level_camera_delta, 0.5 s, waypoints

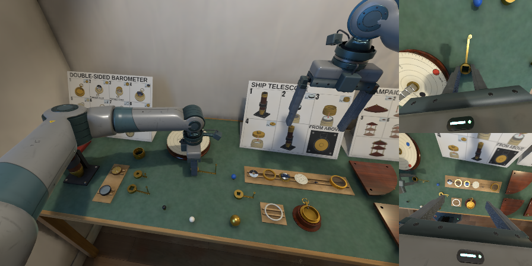R 325 328 401, 0 100 0, 99 0 -17, 128. L -22 619 464, 0 100 0, 6 0 -100, 32. Base. Head 10 42. Camera 632, 0 67 74, 100 0 0

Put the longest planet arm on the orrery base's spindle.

R500500500 L500456500500500500468 B500500500 E499500
